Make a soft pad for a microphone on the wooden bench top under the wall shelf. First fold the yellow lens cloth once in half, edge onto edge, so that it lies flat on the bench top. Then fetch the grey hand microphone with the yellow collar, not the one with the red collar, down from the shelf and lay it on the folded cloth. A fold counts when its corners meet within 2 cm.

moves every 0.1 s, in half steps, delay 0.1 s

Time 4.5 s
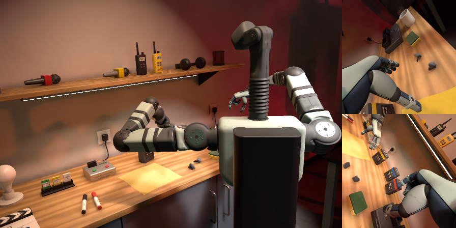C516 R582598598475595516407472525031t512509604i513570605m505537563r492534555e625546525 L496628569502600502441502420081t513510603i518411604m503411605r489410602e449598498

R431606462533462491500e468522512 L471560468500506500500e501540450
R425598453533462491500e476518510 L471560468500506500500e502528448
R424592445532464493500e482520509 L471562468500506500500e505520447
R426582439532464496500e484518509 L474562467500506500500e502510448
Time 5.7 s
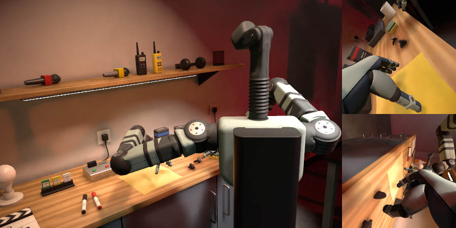C516 R537648561457575551422497438031t512509604i513570605m505537563r492534555e612559531 L483656555502600502433503426081t513510603i518411604m503411605r489410602e450609475

R495504489504496501500
hold
hold
hold
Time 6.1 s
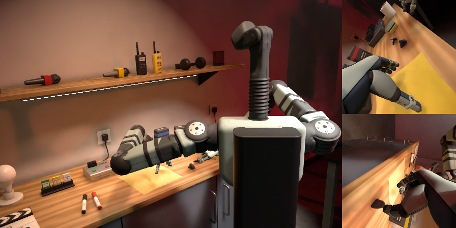C516 R536650559455573552424499435031t512509604i513570605m505537563r492534555e613560531 L483656556502600502433503426081t513510603i518411604m503411605r489410602e450609475

hold
R502498497 L502498497
R503498495
hold
L502498497
hold
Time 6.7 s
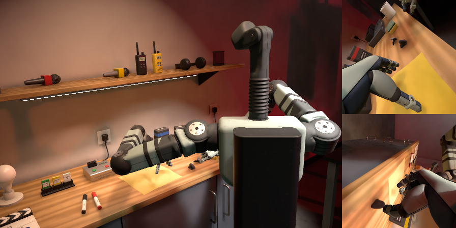C516 R536650559455573552424499435031t512509604i513570605m505537563r492534555e613560531 L483656555502600502433503426081t513510603i518411604m503411605r489410602e450609475

hold
L501510498
L501530498
L499540497
L499536497
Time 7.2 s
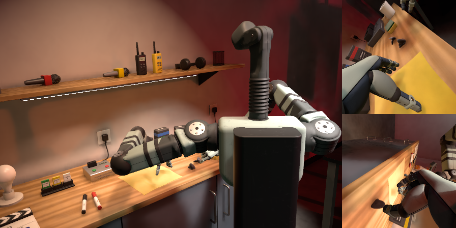C516 R536650559455573552424499435031t512509604i513570605m505537563r492534555e613560531 L483659555502600502433503426081t513510603i518411604m503411605r489410602e450609475

L501524498
L503516499
L503514499
L502514497
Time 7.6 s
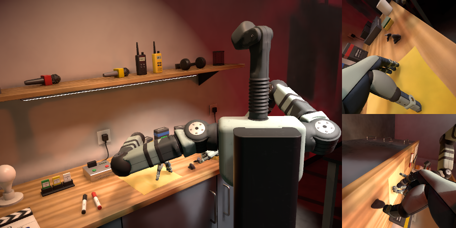C516 R536650559455573552424499435031t512509604i513570605m505537563r492534555e613560531 L483665556502600502433503426081t513510603i518411604m503411605r489410602e450610474

L502510497
hold
L507506497
L517506497
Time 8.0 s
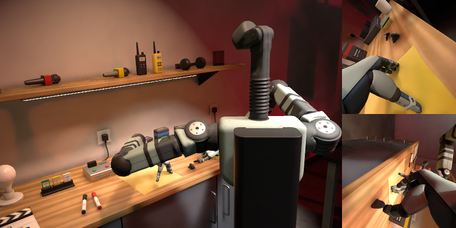C516 R536649559455573552424499435031t512509604i513570605m505537563r492534555e613560531 L483666556501600502433502426081t512512603i518411604m503411605r489410602e450610475

L530504499t501498501
L544502499t502496501
L555502502t502495502
L561502503t503495502
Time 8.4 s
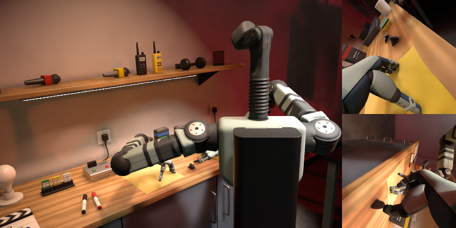C516 R536650559455573552424499435031t512509604i513570605m505537563r492534555e613560531 L490666556501600502433503426081t511513602i518411604m503410605r489410602e450609477

R501498498 L560502505
L554502506t503495502e497492532
L545502505e498494530
L535502502t502495502
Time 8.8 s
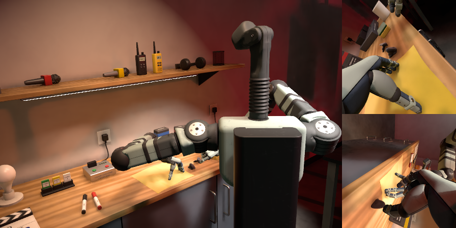C516 R536649559455573552424499435031t512509604i513570605m505537563r492534555e613560531 L500666558501600502433502426081t512512603i518411604m503410605r489410602e449607482

L523504499t502495502
Lm501500501
Lt502494502
hold
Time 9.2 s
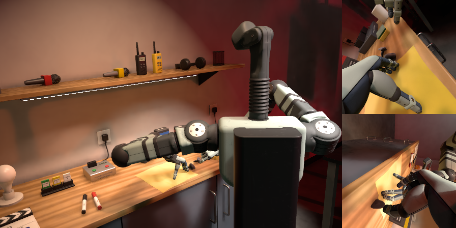C516 R536649559455573552424499435031t512509604i513570605m505537563r492534555e613560531 L505666559501600502433502426081t513511603i518411604m503410606r489410602e449606486

Lt502494502
L499486497t500494502i500503501m500504500r500504500
L496460499t500492501i500507501m500508499r500507500
Re514508507 L497456501t499491501i500510501m500510500r500510500
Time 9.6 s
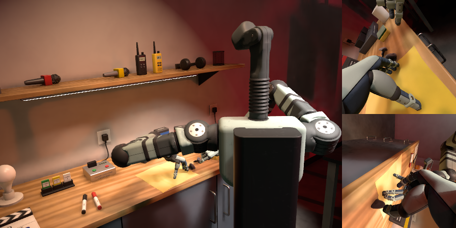C516 R536650559455573551424499435031t512509604i513570605m505537563r492534555e613560531 L504663559502600502433502426079t513505605i518414605m504414606r490414602e449606485

Re542520517 L498474499t499490500i500511500m500511500r500511500
Re560534522 L502492497t500490500i500510500m500511500r500511500
Re563544522 Lt500496500i500501500m500503500r500505500
Re558548518 Lt501488499i500507500m500504499r500505500
